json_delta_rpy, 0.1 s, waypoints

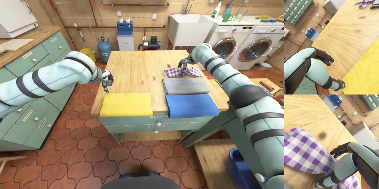R 770 -316 840, 0 0 -100, 100 0 0, 71, tips 12 -3 105, 18 81 105, 3 81 105. L 563 136 905, 4 0 -100, -99 14 -4, 53, tips 12 -7 105, 18 -72 105, 3 -72 105. Base. Head -3 34. Camera 222 -5 1241, 64 -4 -77, -5 -100 1

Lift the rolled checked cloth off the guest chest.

{"right": {"position": {"x": 0.2, "y": -0.3, "z": -2.9}, "grip": 0.88, "thumb": {"thumb_x": 0.1, "thumb_y": 0.5, "thumb_z": 0.0}, "index": {"index_x": -0.1, "index_y": -0.5, "index_z": 0.0}, "middle": {"middle_x": 0.1, "middle_y": -0.7, "middle_z": -0.2}}, "left": {"position": {"x": 0.1, "y": 0.0, "z": -0.1}, "thumb": {"thumb_x": 0.0, "thumb_y": 0.2, "thumb_z": 0.0}, "index": {"index_x": -0.1, "index_y": 0.5, "index_z": 0.0}, "middle": {"middle_x": 0.0, "middle_y": 0.1, "middle_z": 0.0}}, "base": {"forward": -0.2, "left": 0.1, "turn_left": 0.0}, "head": {"pan": 0.0, "tilt": 0.1}}
